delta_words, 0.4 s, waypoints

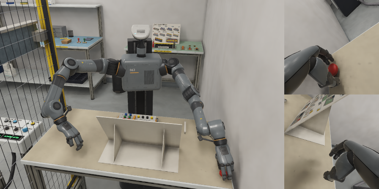R -359 777 942, 0 100 0, 80 0 -60, 51, tips 16 13 124, 27 81 125, 6 81 125, -13 40 66. L 394 843 811, 18 98 -3, -8 5 100, 53, tips 17 -12 124, 27 -82 125, 6 -81 124, -13 -40 66. Camera 863, 0 45 89, 100 0 0

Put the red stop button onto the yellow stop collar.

R right 0t500501500i500499500m500500500r500500500 L down 1 open 1t500499500i500500500m500499500r500500501
